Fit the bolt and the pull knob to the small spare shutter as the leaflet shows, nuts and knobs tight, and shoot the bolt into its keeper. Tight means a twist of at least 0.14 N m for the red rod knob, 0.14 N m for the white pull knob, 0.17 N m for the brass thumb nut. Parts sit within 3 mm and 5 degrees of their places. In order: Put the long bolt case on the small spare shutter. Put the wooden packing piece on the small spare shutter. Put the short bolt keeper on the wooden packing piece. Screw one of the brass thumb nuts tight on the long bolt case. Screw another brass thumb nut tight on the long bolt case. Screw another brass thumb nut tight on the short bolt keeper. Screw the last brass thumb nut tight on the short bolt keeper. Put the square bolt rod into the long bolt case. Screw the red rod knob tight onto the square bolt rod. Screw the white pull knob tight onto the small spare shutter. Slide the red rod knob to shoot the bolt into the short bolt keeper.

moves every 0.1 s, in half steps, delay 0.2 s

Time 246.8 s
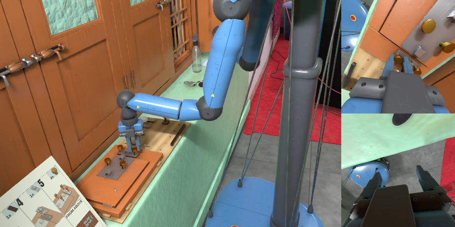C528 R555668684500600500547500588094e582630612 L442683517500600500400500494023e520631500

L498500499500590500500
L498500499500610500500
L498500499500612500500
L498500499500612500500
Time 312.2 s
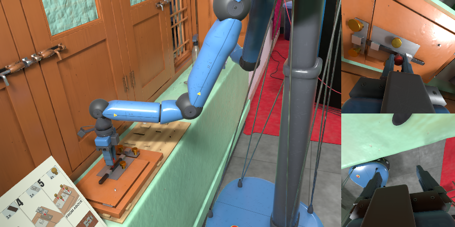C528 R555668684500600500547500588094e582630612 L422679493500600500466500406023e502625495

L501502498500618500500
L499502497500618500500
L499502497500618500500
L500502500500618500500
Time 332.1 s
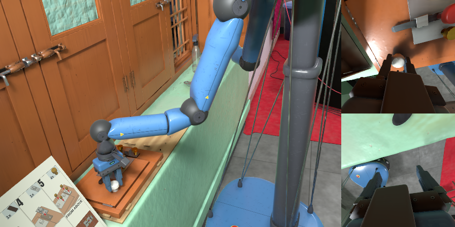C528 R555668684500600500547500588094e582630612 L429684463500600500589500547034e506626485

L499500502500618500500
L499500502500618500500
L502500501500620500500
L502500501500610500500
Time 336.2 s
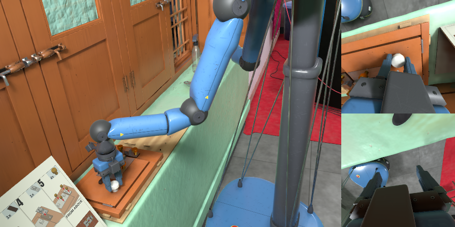C528 R555668684500600500547500588094e582630612 L429684463500600500426500432034e505626485

L500500500499574502500
L500500500499608502500
L500500500500616500500
L500500500500618500500
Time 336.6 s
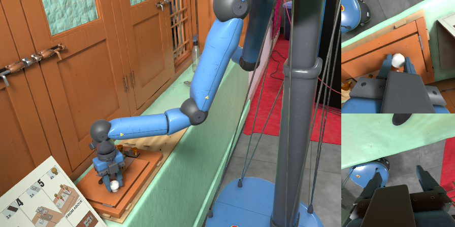C528 R555668684500600500547500588094e582630612 L429684463500600500407500463034e506626486

L498500499500618500500
L498500499500618500500
L498500499500618500500
L498500499500618500500
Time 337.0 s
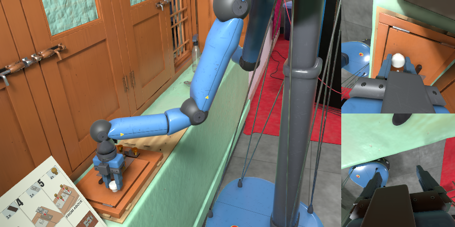C528 R555668684500600500547500588094e582630612 L429684463500600500413500550034e506626485

L498500499502618501500
L498500499502618501500
L497500501500618500500
L497500501502618501500
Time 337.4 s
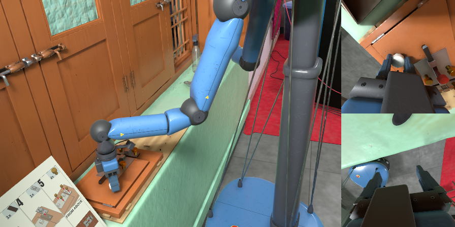C528 R555668684500600500547500588094e582630612 L429684463500600500485500599034e506626485

L497500501502618501500
L497500501502618501500
L499500502502618501500
L499500502502618501500
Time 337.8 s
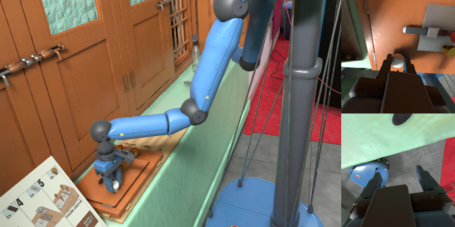C528 R555668684500600500547500588094e582630612 L429685463500600500568500573034e506626485

L499500502500618500500
L499500502500618500500
L499500502500618500500
L499500502500618500500
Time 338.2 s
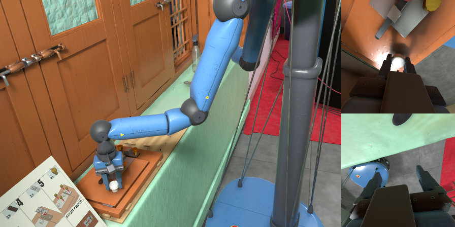C528 R555668684500600500547500588094e582630612 L429685463500600500600500492034e506626485

L499500502500618500500
L499500502500592500500
L499500502500544500500
hold
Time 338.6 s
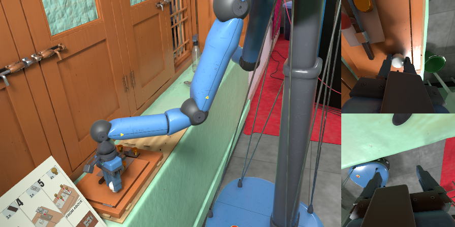C528 R555668684500600500547500588094e582630612 L429685463500600500558500419034e506626486

hold
L502500501500500500515
L502500501500500500507
hold
hold
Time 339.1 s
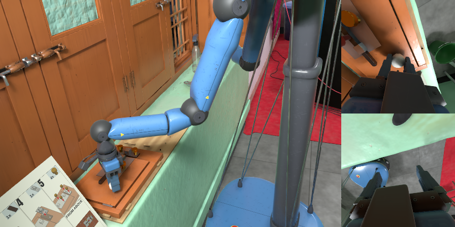C528 R555668684500600500547500588094e582630612 L429685463500600500548500413034e506626486

hold
hold
L500500500500492500500
L498500499500450500500
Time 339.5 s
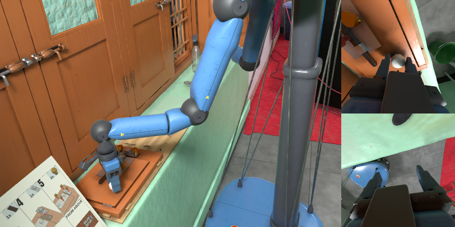C528 R555668684500600500547500588094e582630612 L429685463500600500549500413041e506626486

L498500499500404500500
L500498500500386500500
L500498500500382500500
L500500500500382500500
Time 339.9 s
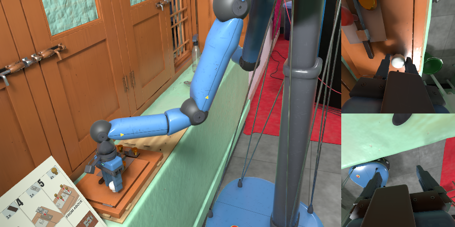C528 R555668684500600500547500588094e582630612 L429685463500600500589500455041e506626486

L500500500500382500500
L500500500500382500500
L500498500500382500500
L500498500500382500500
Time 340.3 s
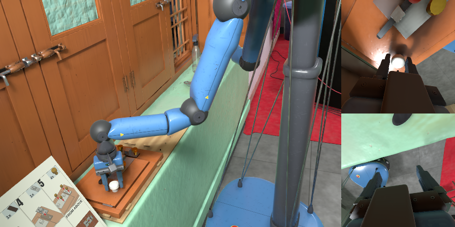C528 R555668684500600500547500588094e582630612 L429685463500600500591500542041e506626486

L500498500500382500500
L500500500500382500500
L500500500500382500500
L501500498500382500500
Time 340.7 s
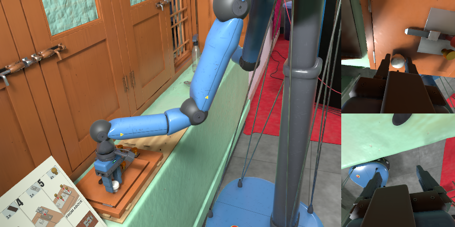C528 R555668684500600500547500588094e582630612 L429685463500600500523500597041e505626486

L501500498500382500500
L500498500500382500500
L502498501500382500500
L502500501499382502500
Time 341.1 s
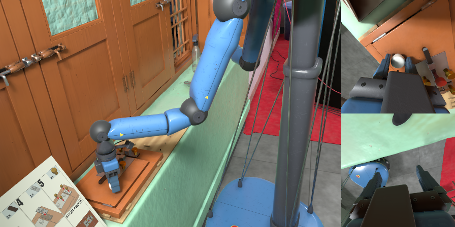C528 R555668684500600500547500588094e582630612 L429685463500600500438500579041e505626485

L500500500499382502500
L500500500502384501500
L500502500502382501500
L500500500500382500500
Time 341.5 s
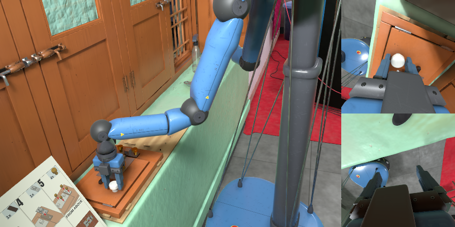C528 R555668684500600500547500588094e582630612 L429685463500600500400500501041e506626485

L500498500500390500460
L500498500500432500500
L502500501500476500500
hold
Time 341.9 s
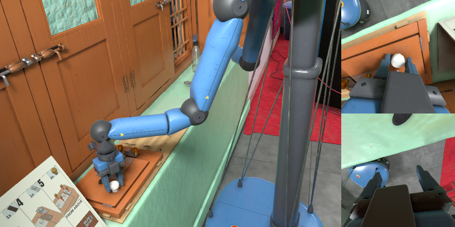C528 R555668684500600500547500588094e582630612 L429685463500600500425500433041e506626485

hold
hold
L500500500500508500500
L500500500500550500500
